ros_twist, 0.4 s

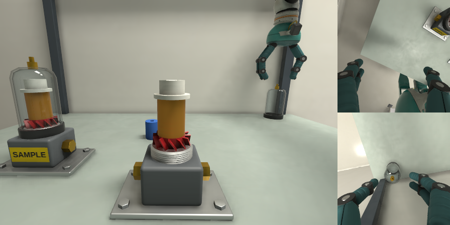R 535 -576 143, 0 -1 -100, 55 84 -1, 67, tips 0 -42 145, 12 41 146, -12 42 146. L 361 222 153, 0 0 -100, 0 -100 0, 126, tips 0 75 145, 12 -74 147, -12 -74 147. Base. Head -24 12. Camera 184 -38 135, 89 -40 -21, -41 -91 0

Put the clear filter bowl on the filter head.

right_twist: {linear: {x: 0.011, y: -0.017, z: -0.038}, angular: {x: 0.00, y: 0.00, z: 0.00}}
right_gripper: {position: 0.068}
right_thumb: {thumb_x: 0.000, thumb_y: 0.000, thumb_z: 0.000}
right_index: {index_x: 0.000, index_y: 0.000, index_z: 0.000}
right_middle: {middle_x: 0.000, middle_y: 0.000, middle_z: 0.000}
left_twist: {linear: {x: 0.000, y: 0.000, z: 0.000}, angular: {x: 0.00, y: 0.00, z: 0.00}}
left_gripper: {position: 0.126}
left_thumb: {thumb_x: 0.000, thumb_y: 0.000, thumb_z: 0.000}
left_index: {index_x: 0.000, index_y: 0.000, index_z: 0.000}
left_middle: {middle_x: 0.000, middle_y: 0.000, middle_z: 0.000}
cmd_vel: {linear: {x: 0.000, y: 0.000}, angular: {z: 0.000}}
head: {pan: 0.00, tilt: 0.00}
